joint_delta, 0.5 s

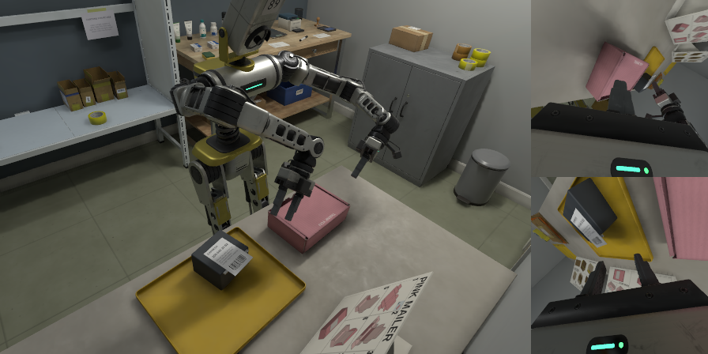R joints 113 17 -129 100 -94 94 89, 461 -212 1016, 17 -67 -72, 29 73 -62, 51. L joints 60 49 -62 90 -68 65 -136, 489 124 1001, 3 -76 -65, 27 -62 74, 0. Torso joints 467. Base. Camera 884 -741 1684, -54 57 -62, 70 71 4

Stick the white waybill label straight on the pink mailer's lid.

R432465473205590609545496 L500500500499500500499500 B500500500
